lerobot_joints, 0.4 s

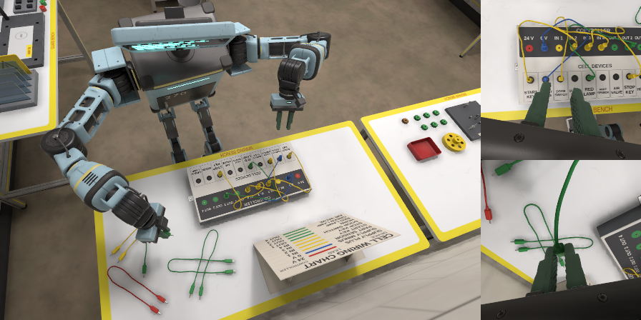R joints 128 40 -94 73 -81 78 -29, 655 -260 183, 21 19 -96, -87 48 -9, 12. L joints 139 65 -83 123 -85 86 -141, 474 266 282, 40 -15 -90, -35 -94 0, 28. Torso joints 383. Base. Camera 894 -157 1056, -40 24 -88, 41 91 7
{"right_j1.pos": 128.1, "right_j2.pos": 40.0, "right_j3.pos": -93.8, "right_j4.pos": 73.2, "right_j5.pos": -81.0, "right_j6.pos": 78.1, "right_j7.pos": -29.1, "right_grip.pos": 11, "left_j1.pos": 139.0, "left_j2.pos": 64.8, "left_j3.pos": -83.3, "left_j4.pos": 122.6, "left_j5.pos": -85.0, "left_j6.pos": 86.4, "left_j7.pos": -140.6, "left_grip.pos": 25, "t1.pos": 383.0, "forward.pos": 0.0, "left.pos": 0.0, "turn_left.pos": 0.0}

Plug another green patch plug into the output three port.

{"right_j1.pos": 129.2, "right_j2.pos": 36.8, "right_j3.pos": -94.5, "right_j4.pos": 73.6, "right_j5.pos": -81.8, "right_j6.pos": 82.9, "right_j7.pos": -40.4, "right_grip.pos": 0, "left_j1.pos": 138.5, "left_j2.pos": 64.7, "left_j3.pos": -82.9, "left_j4.pos": 122.5, "left_j5.pos": -85.1, "left_j6.pos": 86.5, "left_j7.pos": -140.6, "left_grip.pos": 25, "t1.pos": 383.0, "forward.pos": 0.0, "left.pos": 0.1, "turn_left.pos": 0.0}
